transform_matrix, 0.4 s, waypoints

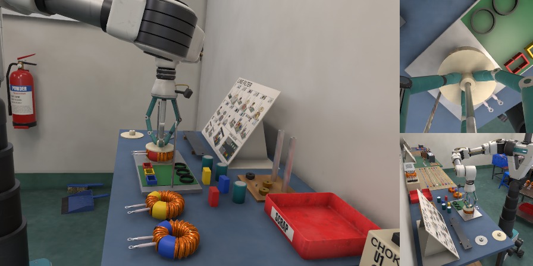R 472 -116 72, -3 -2 -100, -100 -9 3, 19, tips 0 -14 199, 15 9 199, -14 8 199. Base. Camera 97 -971 373, 50 82 -27, 86 -50 9
matrix: 0.088 -0.996 -0.027 0.472 -0.996 -0.087 -0.019 -0.116 0.017 0.029 -0.999 0.072; gripper: 0.019; thumb: 0.000 -0.014 0.199; index: 0.015 0.009 0.199; middle: -0.014 0.008 0.199
base: 0.000 0.000 0.000

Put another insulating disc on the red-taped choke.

matrix: 0.088 -0.996 -0.028 0.470 -0.996 -0.088 -0.021 -0.123 0.018 0.030 -0.999 0.080; gripper: 0.025; thumb: 0.000 -0.017 0.199; index: 0.017 0.010 0.200; middle: -0.017 0.010 0.199
